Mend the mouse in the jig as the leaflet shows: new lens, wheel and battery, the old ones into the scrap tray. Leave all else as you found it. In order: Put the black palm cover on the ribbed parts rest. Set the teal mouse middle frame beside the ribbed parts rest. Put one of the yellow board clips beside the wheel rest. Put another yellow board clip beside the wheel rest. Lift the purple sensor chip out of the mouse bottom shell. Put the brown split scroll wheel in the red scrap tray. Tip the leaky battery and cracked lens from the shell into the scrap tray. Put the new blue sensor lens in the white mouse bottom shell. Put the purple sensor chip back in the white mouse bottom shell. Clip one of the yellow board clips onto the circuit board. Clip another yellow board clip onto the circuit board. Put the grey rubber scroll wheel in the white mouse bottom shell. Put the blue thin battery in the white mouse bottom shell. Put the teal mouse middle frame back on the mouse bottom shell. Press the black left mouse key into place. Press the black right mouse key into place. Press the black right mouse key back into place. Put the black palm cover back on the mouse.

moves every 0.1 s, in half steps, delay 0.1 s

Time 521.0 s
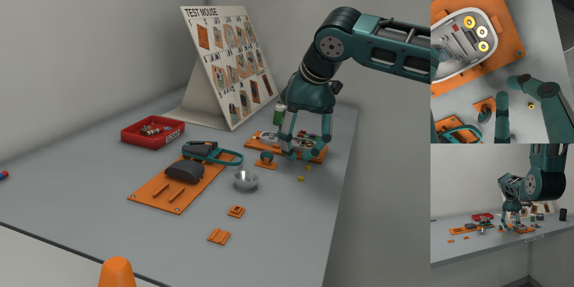C522 R544572424500600500520500402066t500408648i514508653m486508653e604512373

hold
R503500499t500505504
Rt500504503
R504502501t500501501
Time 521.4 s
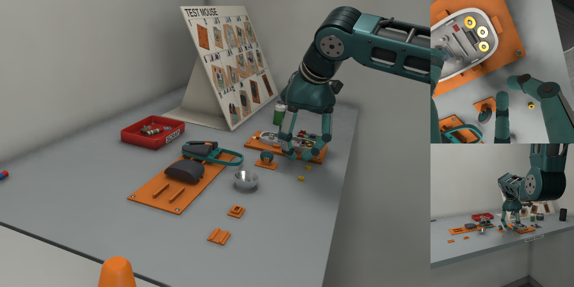C522 R544572424499600500520500402064t500410651i514508653m486508653e604512372

Rt500498499
R503502499t500495497
Rt500494496
R502502501t500494495
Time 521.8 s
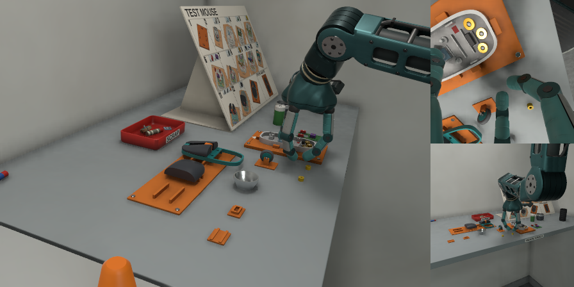C522 R544572424499600500520500402065t500408651i514508653m486508653e604512372

Rt500500499
R501500498t500505503
R501500498t500507504
R503500499
